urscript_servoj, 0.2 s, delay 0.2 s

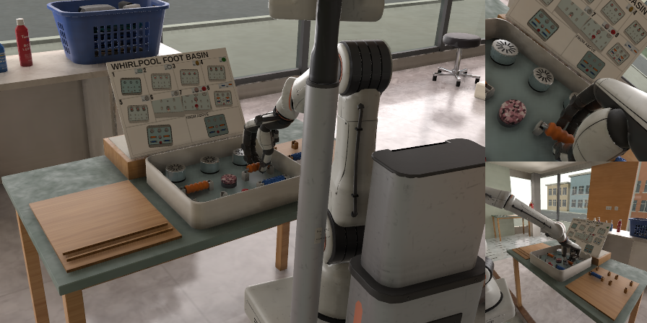R joints 10 -4 124 24 30 -53, 581 -17 54, 3 1 -100, 98 20 3, 21, tips 21 45 176, 33 88 178, 9 88 177, -14 61 79, -31 60 72. Torso joints 347. Base. Camera -795 582 754, 84 -34 -42, -36 -93 2
servoj([0.1702, -0.0616, 2.1637, 0.4161, 0.5243, -0.9313])
rq_move(215)
set_thumb([0.021, 0.045, 0.176])
set_index([0.033, 0.088, 0.178])
set_middle([0.009, 0.088, 0.177])
set_ring([-0.014, 0.061, 0.079])
set_little([-0.031, 0.060, 0.072])
set_torso([0.347])
set_base([0.000, 0.000, 0.0000])

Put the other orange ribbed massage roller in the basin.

servoj([0.1718, -0.0535, 2.1681, 0.4340, 0.5130, -0.9461])
rq_move(243)
set_thumb([0.022, 0.056, 0.174])
set_index([0.033, 0.084, 0.176])
set_middle([0.009, 0.083, 0.175])
set_ring([-0.015, 0.060, 0.080])
set_base([0.000, 0.000, -0.0001])
